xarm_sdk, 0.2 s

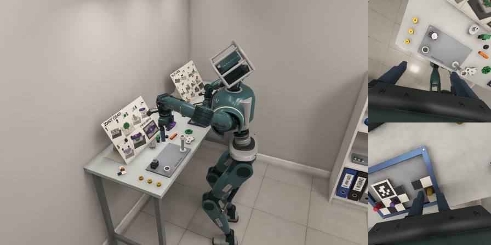R 222 -400 37, 0 0 -100, -34 -94 0, 29. L 377 277 265, 0 0 -100, 0 -100 0, 110. Base. Camera 11 1468 1096, 18 -83 -52, -98 -20 -3
right.set_servo_cartesian([221.6, -400.3, 36.7, 179.9, -0.1, -20.2])
right.set_gripper_position(221)
left.set_servo_cartesian([376.6, 276.7, 265.1, -180.0, 0.0, 0.1])
left.set_gripper_position(850)
base.move(0.0, 0.0, 0.0)

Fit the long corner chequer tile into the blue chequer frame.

right.set_servo_cartesian([229.7, -397.4, 71.7, 179.9, -0.1, -22.2])
left.set_servo_cartesian([376.4, 276.7, 265.1, -180.0, -0.1, 0.1])
base.move(-0.1, -0.2, 0.0)
